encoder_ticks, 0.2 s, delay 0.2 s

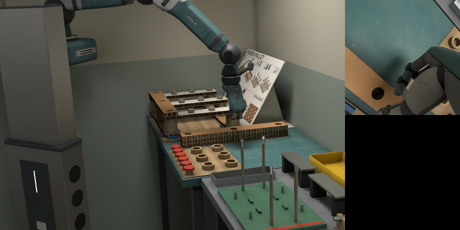R joints 75 74 60 45 64, 256 -586 86, 45 39 -80, -60 -53 -60, 20, tips 21 3 125, 20 37 109, 5 40 64. Torso joints 868. Base. Camera -1341 -1272 563, 83 49 -25, 49 -87 -6
2900,2894,2736,2555,2773,20,21,3,125,20,37,109,5,40,64,868,0,0,2048

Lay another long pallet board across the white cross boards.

2904,2979,2657,2545,2786,20,21,3,125,20,37,109,5,40,64,868,0,0,2048
